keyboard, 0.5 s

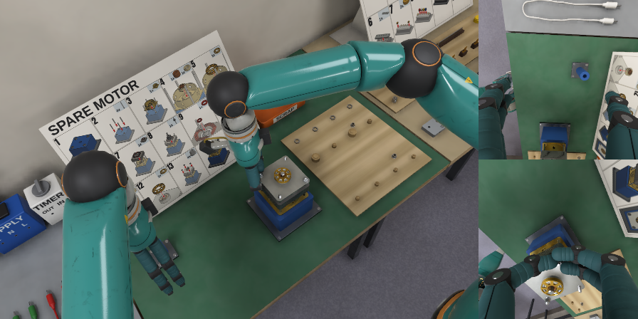R -37 652 403, 10 99 -1, -9 2 100, 0, tips 0 -9 130, 12 1 127, -12 10 132. L -218 607 237, 0 100 0, -57 0 82, 126, tips 0 76 146, 12 -74 147, -12 -74 147. Base. Camera 778, -9 82 56, 99 11 0

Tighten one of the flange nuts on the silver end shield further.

R> r1 w1 i1 e5 z6 thumb 0 -12 6 index 0 6 1 middle 0 14 6 L> x1
